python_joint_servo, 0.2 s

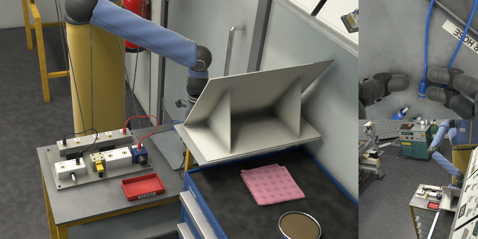R joints 78 24 -105 76 -67 -7 32, 852 -118 13, 3 1 -100, -34 94 0, 24, tips 0 -24 158, 15 22 160, -15 22 160. Torso joints 909. Base. Camera 1937 -1088 1116, -63 52 -57, 60 80 6
arm.servo_j([1.360, 0.413, -1.827, 1.319, -1.162, -0.125, 0.557])
arm.gripper.move(0.024)
arm.move_thumb(0.000, -0.024, 0.158)
arm.move_index(0.015, 0.022, 0.160)
arm.move_middle(-0.015, 0.022, 0.160)
torso.move(0.909)
base.move(0.000, 0.000, 0.000)

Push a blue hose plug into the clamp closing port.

arm.servo_j([1.357, 0.423, -1.829, 1.312, -1.154, -0.123, 0.541])
arm.gripper.move(0.020)
arm.move_thumb(0.000, -0.021, 0.156)
arm.move_index(0.015, 0.018, 0.158)
arm.move_middle(-0.015, 0.019, 0.158)
